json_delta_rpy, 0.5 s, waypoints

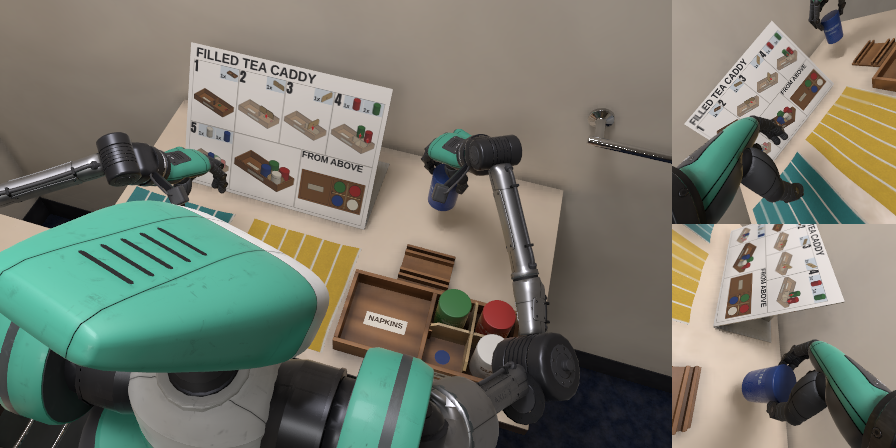R 616 -194 155, 22 -14 -96, 57 82 1, 51, tips 16 12 124, 24 79 125, 6 79 126, -10 42 56, -22 42 51. L 410 220 183, 1 0 -100, -93 38 0, 70, tips 15 -4 125, 24 -89 125, 6 -89 126, -10 -41 66, -22 -39 60. Base. Camera -155 -214 1072, 54 17 -82, 30 -95 0

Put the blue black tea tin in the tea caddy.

{"right": {"position": {"x": -194.3, "y": -36.3, "z": 22.8}, "rotation": {"roll": 0.2, "pitch": 0.3, "yaw": -2.6}, "grip": 0.38, "thumb": {"thumb_x": 0.4, "thumb_y": 14.3, "thumb_z": -0.9}, "index": {"index_x": -0.6, "index_y": -7.2, "index_z": -0.8}, "middle": {"middle_x": -0.1, "middle_y": -7.1, "middle_z": -1.3}, "ring": {"ring_x": 0.3, "ring_y": -0.1, "ring_z": 0.1}, "little": {"little_x": 0.5, "little_y": -0.5, "little_z": 0.3}}, "left": {"position": {"x": 0.0, "y": 0.0, "z": -0.1}, "thumb": {"thumb_x": 0.0, "thumb_y": 0.3, "thumb_z": 0.0}, "index": {"index_x": -0.1, "index_y": 0.4, "index_z": -0.1}, "middle": {"middle_x": 0.0, "middle_y": -0.2, "middle_z": 0.0}, "ring": {"ring_x": 0.0, "ring_y": 0.0, "ring_z": -0.6}, "little": {"little_x": 0.2, "little_y": 0.0, "little_z": 0.0}}}
